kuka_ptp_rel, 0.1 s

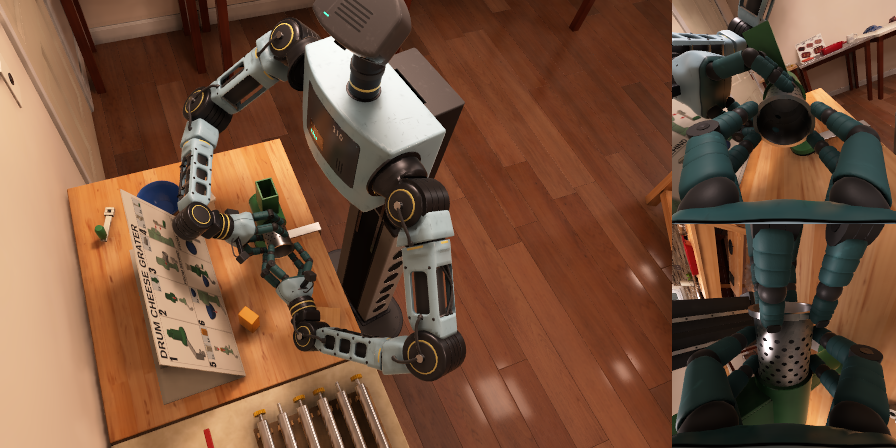R joints 47 19 -71 90 101 -101 81, 258 6 147, -77 19 -61, 61 -10 -79, 52, tips 19 -34 130, 19 34 131, -19 34 131, -19 -34 131. L joints 31 61 -86 105 -13 52 110, 259 55 140, -17 -99 0, -91 16 -38, 52, tips 19 34 131, 19 -34 131, -19 -33 131, -19 34 131. Torso joints 842. Base. Camera 548 602 1301, -33 -41 -85, -86 51 8

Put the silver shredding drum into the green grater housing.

R: GRIP(37.2)
R: SET_thumb({thumb_x 0.0, thumb_y -8.1, thumb_z 2.5})
R: SET_index({index_x 0.0, index_y 13.0, index_z 5.0})
R: SET_middle({middle_x 0.0, middle_y 12.3, middle_z 4.9})
R: SET_ring({ring_x 0.0, ring_y -12.3, ring_z 4.9})
L: GRIP(35.7)
